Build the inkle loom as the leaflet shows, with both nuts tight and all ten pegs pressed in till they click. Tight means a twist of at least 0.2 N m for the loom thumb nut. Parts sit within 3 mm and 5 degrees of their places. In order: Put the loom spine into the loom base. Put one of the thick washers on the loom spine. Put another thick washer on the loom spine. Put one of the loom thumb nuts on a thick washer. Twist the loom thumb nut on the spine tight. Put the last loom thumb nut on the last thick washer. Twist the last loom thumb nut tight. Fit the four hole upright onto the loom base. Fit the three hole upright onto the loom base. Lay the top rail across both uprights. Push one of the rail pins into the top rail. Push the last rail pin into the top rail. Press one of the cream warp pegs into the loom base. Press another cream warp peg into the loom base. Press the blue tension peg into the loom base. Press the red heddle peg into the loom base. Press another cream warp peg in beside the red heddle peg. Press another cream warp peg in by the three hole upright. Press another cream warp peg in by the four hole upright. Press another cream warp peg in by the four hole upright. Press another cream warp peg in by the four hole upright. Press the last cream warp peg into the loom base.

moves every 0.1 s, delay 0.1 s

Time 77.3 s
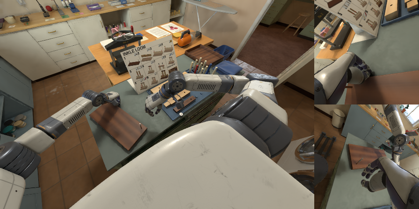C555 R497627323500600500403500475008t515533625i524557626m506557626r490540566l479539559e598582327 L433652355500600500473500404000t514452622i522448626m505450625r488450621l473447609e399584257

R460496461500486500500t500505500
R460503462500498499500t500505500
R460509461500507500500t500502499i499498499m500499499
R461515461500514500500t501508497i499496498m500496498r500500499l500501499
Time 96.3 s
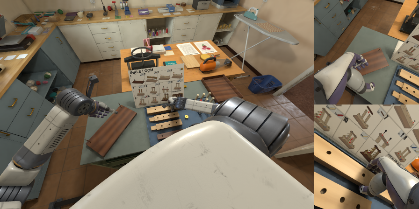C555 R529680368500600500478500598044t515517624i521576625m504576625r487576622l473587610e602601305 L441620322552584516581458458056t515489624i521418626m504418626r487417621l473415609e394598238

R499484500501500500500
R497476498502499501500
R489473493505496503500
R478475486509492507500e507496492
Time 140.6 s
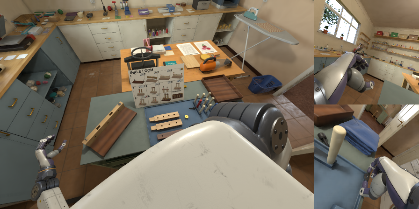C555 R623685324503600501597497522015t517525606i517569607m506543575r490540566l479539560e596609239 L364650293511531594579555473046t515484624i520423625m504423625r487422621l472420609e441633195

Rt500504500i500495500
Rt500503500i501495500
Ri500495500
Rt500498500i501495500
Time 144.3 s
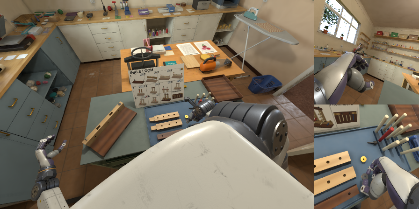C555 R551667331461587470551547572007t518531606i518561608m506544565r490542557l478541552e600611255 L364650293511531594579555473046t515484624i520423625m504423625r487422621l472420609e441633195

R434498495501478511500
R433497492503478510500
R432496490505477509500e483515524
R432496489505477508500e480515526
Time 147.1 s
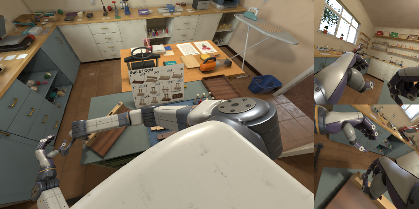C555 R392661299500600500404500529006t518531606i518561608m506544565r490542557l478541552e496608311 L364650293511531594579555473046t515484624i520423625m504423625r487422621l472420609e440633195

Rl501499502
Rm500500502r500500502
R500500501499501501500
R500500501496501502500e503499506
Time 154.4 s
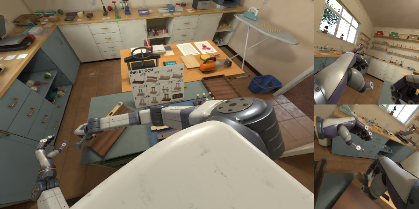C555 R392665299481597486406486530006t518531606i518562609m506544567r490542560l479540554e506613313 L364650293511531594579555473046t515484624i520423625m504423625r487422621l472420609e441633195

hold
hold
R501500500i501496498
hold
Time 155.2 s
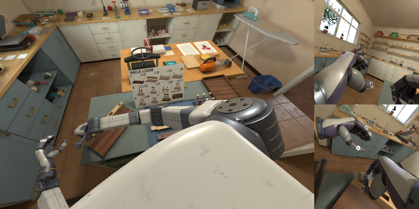C555 R392665299481597486406486530005t517532606i518560608m506544567r490542560l479540554e506613314 L364651293511531594579555473046t515484624i520423625m504423625r487422621l472420609e441633195

hold
Rt501501499m500500499r500500499l500500499
Rt501501499i501496498l500501499
Rm500500498r500500498l500501498
Rt500501500m500500498r500501498
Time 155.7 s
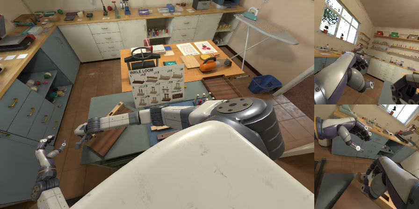C555 R392664299481597486406486530004t518533605i518560608m506544567r490542559l479540554e506613314 L364651293511531594579555473046t515484624i520423625m504423625r487422621l472420609e441633195

hold
hold
hold
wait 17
R500500500
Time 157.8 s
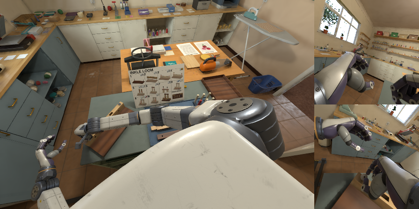C555 R392664299481597486406486530003t518534605i518560608m507544565r490543558l478541552e506613314 L364651293511531594579555473046t515484624i520423625m504423625r487422621l472420609e441633195

hold
Rt500502500i501495498
hold
hold
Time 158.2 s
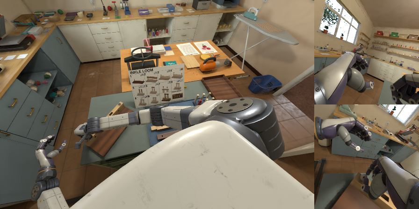C555 R392664300481597486406486530002t518535605i519558607m507544565r490543558l478541552e506613314 L364650293511531594579555473046t515484624i520423625m504423625r487422621l472420609e441633195

Rt500499500i500497499
Rt499494502i499504500m500499504r500500502l500500502
Rt499492501i498510501m500499507r500498506l500500504
Rt499490502i498512501m500499508r500499504l500499503
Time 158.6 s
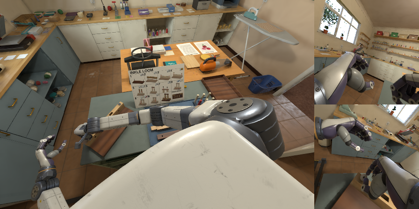C555 R392664299481597486406486530004t518532606i518559607m507544567r490542559l478541553e506613314 L364650293511531594579555473046t515484624i520423625m504423625r487422621l472420609e441633195

Rt500492502m500500506l500499502
Rt500495500r500500502l500500502
Rt500498499l500500502
hold
Rr500500502
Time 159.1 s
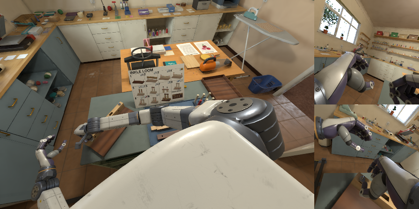C555 R392665299481597486406486530018t517523606i517570608m507543574r490541564l478540557e506613314 L364650293511531594579555473046t515484624i520423625m504423625r487422621l472420609e441633195

Rl500499501
hold
Rr500499501
Rl501500501
R500499500l501500501
R501493499
R503487499
R508481502500501500500
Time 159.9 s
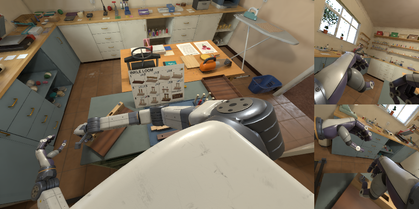C555 R392664299481597486406486530018t517523606i517570608m507543574r490540566l479539559e506613314 L364650293511531594579555473046t515484624i520423625m504423625r487422621l472420609e441633195

R517481505500502499500
R535489510500503498500
R553499515501505497500
R564506518501506497500e558509516
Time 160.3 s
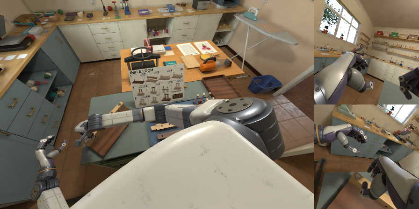C555 R399657301482597487406487532018t517523606i517570608m507543574r490540566l479539559e513614318 L364651293511531594579555473046t515484624i520423625m504423625r487422621l472420609e441633195

R566507517501506497500e560505514
R566506517501506497500e561501512
R564505516501506497500
R565505517501506497500
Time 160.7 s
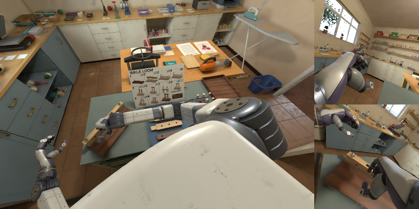C555 R425659308484598490409489540018t517523606i517570608m507543574r490540566l479539559e536617323 L364650293511531594579555473046t515484624i520423625m504423625r487422621l472420609e440633195

R565507518501505497500
R566507520502505497500
R566507519501506497500e559479503
R565507519501506497500e557474502
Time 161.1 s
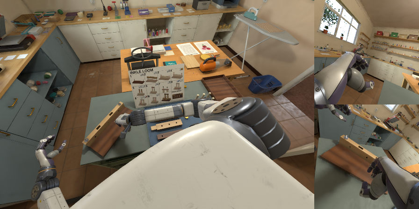C555 R451661316487599493412492547018t517523606i517570608m507543574r490540566l479539559e561613325 L364650293511531594579555473046t515484624i520423625m504423625r487422621l472420609e441633195

R564508519501506497500e555470500
R563509518501506497500e552467497
R563508517501506497500e549464496
R564507517501506497500e546460495
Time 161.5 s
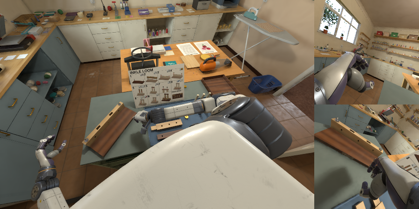C555 R477664324490599496416494554018t517523606i517570608m507543574r490540566l479539559e584601325 L364651293511531594579555473046t515484624i520423625m504423625r487422621l472420609e441633195

R564506517501506497500e542456496
R563507517501506497500e535454496
R562508517501506497500e529454497
R564508519502506497500
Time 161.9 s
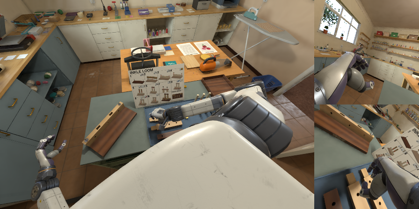C555 R503667331493600498421496561018t517523606i517570608m507543574r490540566l479539559e601584324 L364650293511531594579555473046t515484624i520423625m504423625r487422621l472420609e440633195

R564507519502506497500
R565506520501506497500
R564506520501506497500
R565506519501506497500
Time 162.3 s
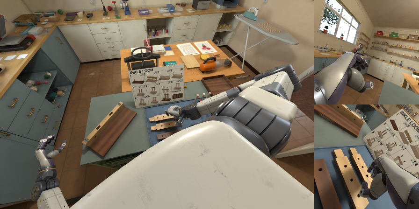C555 R529670339497600501426498567018t517523606i517570608m507543574r490540566l479539559e609565323 L364650293511531594579555473046t515484624i520423625m504423625r487422621l472420609e440633195

R564506518501506497500
R552504514501505498500
R538503510501504498500
R521501505
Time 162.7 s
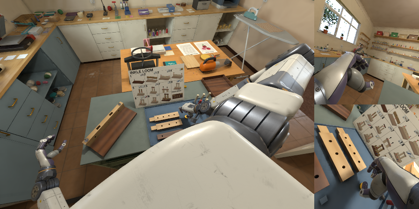C555 R554672346501600502431499572018t517523606i517570608m507543574r490540566l479539559e609551326 L364650293511531594579555473046t515484624i520423625m504423625r487422621l472420609e440633195

hold
hold
hold
hold
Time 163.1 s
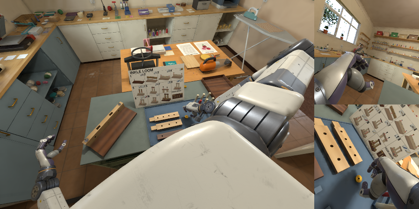C555 R559672348502600503432499574018t517523606i517570608m507543574r490540566l479539559e609549326 L364650293511531594579555473046t515484624i520423625m504423625r487422621l472420609e441633195

hold
Rt500498504i499504505
Rt501489513i498515514
Rt500477518i498527516
Rt499470513i500529509
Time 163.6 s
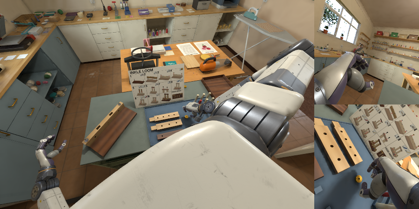C555 R559672348502600503432499574024t517520611i515576615m507543574r490540566l479539559e609549326 L364650293511531594579555473046t515484624i520423625m504423625r487422621l472420609e440633195

Rt498475504
Rt498486499i501509499
hold
Ri500501500
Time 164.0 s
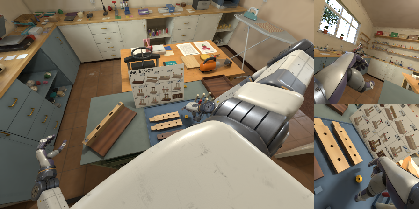C555 R559672348502600503432499574069t516490624i515605624m507543574r490540566l479539559e609549326 L364650293511531594579555473046t515484624i520423625m504423625r487422621l472420609e441633195

hold
Rt500505501i500494502
Rt500516501i500488502
hold
Rt500512500i500488500
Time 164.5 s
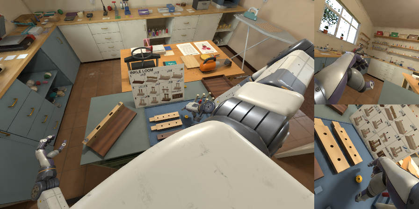C555 R559672348502600503432499574063t515494624i515600625m507543574r490540566l479539559e609549326 L364650293511531594579555473046t515484624i520423625m504423625r487422621l472420609e441633195

Rt500512500i500490500
Rt500514500i500489500
Rt500514500i500489500
Ri500490500
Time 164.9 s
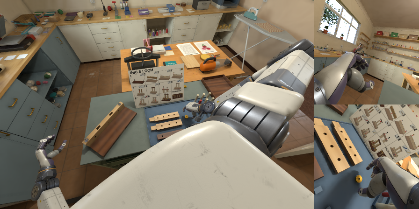C555 R559672348502600503432499574038t515511624i515586626m507543574r490540566l479539559e609549326 L364650293511531594579555473046t515484624i520423625m504423625r487422621l472420609e441633195

Rt500502500i500495500
Rt500501500i500495500
hold
Rt500509498i500488498m500500498r500500498l500500499
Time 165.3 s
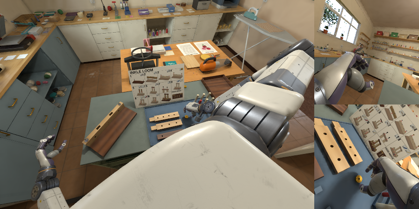C555 R559672348502600503432499574026t515519624i515577626m507543574r490540566l479539559e609549326 L364650293511531594579555473046t515484624i520423625m504423625r487422621l472420609e441633195

R500501500t500503499i500495499m499500500r499500500l500499500
R499503500499500501500t499500500i500501500r500500501
R499507499m500500501r500500501l500500501
R498513499499500501500t500497501
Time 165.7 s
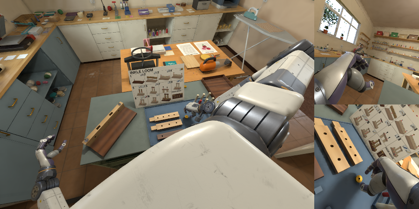C555 R559672348502600502432500574018t515523623i516570625m506543574r490540566l478539559e609550326 L364650293511531594579555473046t515484624i520423625m504423625r487422621l472420609e441633195

R498517500498500501500
R498518500
R499515500
R499511499
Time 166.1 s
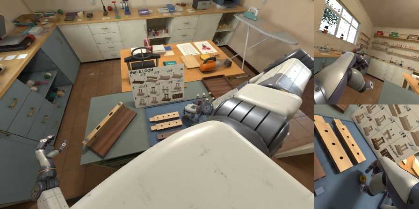C555 R558678347500600500432500574023t515520624i515573625m506543574r490540566l478539560e610556324 L364650293511531594579555473046t515484624i520423625m504423625r487422621l472420609e440633195

R499507500
R499504500
hold
hold
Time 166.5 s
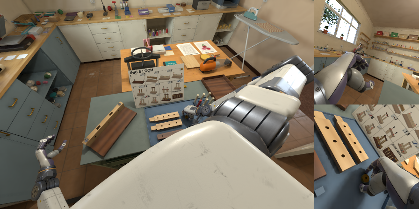C555 R558682347500600500432500574023t515520624i515573625m506543574r490540566l478539560e611560323 L364650293511531594579555473046t515484624i520423625m504423625r487422621l472420609e441633195

Rt500506500i500495500
hold
Rt500506500
Rt500505500i500495500
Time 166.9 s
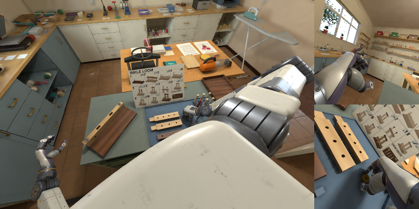C555 R557682347500600500432500574016t515525624i515570625m506543574r490540566l478539560e611560323 L364650293511531594579555473046t515484624i520423625m504423625r487422621l472420609e441633195

Rt500504500i500495500
Rt500504500i500495500
Rt499500500i500499500
Rt500504499i500495499r500500499l501500499
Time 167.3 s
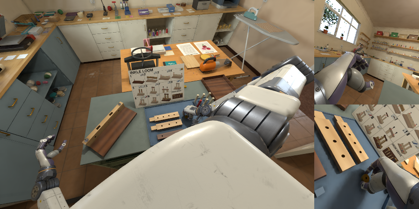C555 R557682347500600500432500574012t515528625i515567626m506543574r490540566l478539560e611560323 L364650293511531594579555473046t515484624i520423625m504423625r487422621l472420609e441633195

Rt501509497i501491497m500500497r500500497l501500497
hold
Rt501509498i501490498m500500497r500500497
Rt500506499i500494499m500500497r500500497l500500497
